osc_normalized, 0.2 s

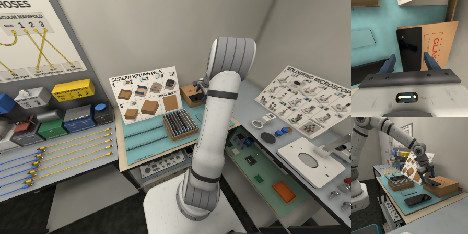R 568 -314 110, 36 0 -93, 93 0 36, 77. Base. Head -23 46. Camera -3 119 612, 64 -27 -72, -39 -92 0

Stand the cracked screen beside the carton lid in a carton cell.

[-0.035, 0.002, -0.002, 0.008, -0.194, 0.001, -0.40, 0.000, 0.000, 0.000, 0.000, 0.000]
